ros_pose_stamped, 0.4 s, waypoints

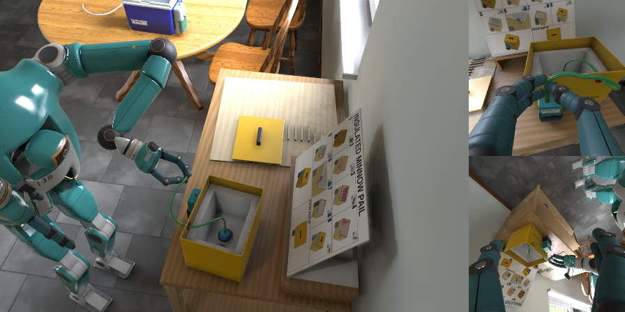R 404 -206 1223, 11 29 -95, -94 35 0, 126, tips 0 -75 146, 12 74 147, -12 74 147. L 513 131 1029, 90 11 -42, 6 -99 -12, 0, tips 0 8 146, 12 -7 147, -12 -10 146. Base. Camera 928 -424 1942, -26 58 -77, 91 42 0
right_pose: {position: {x: 0.4039, y: -0.2063, z: 1.2229}, orientation: {x: -0.565, y: 0.810, z: 0.090, w: 0.130}}
right_gripper: {position: 0.1261}
right_thumb: {thumb_x: 0.0000, thumb_y: -0.0749, thumb_z: 0.1456}
right_index: {index_x: 0.0115, index_y: 0.0736, index_z: 0.1467}
right_middle: {middle_x: -0.0115, middle_y: 0.0736, middle_z: 0.1467}
left_pose: {position: {x: 0.5134, y: 0.1314, z: 1.0289}, orientation: {x: -0.841, y: 0.006, z: -0.536, w: 0.070}}
left_gripper: {position: 0.0000}
left_thumb: {thumb_x: 0.0000, thumb_y: 0.0085, thumb_z: 0.1460}
left_index: {index_x: 0.0115, index_y: -0.0074, index_z: 0.1474}
left_middle: {middle_x: -0.0115, middle_y: -0.0097, middle_z: 0.1461}
base: {forward: 0.0000, left: 0.0000, turn_left: 0.000}

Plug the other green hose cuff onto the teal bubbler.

right_pose: {position: {x: 0.4038, y: -0.2065, z: 1.2231}, orientation: {x: -0.565, y: 0.810, z: 0.090, w: 0.130}}
left_pose: {position: {x: 0.5232, y: 0.1313, z: 1.0212}, orientation: {x: -0.798, y: 0.007, z: -0.597, w: 0.079}}
left_thumb: {thumb_x: 0.0000, thumb_y: -0.0104, thumb_z: 0.1361}
left_index: {index_x: 0.0115, index_y: 0.0081, index_z: 0.1405}
left_middle: {middle_x: -0.0115, middle_y: 0.0029, middle_z: 0.1404}
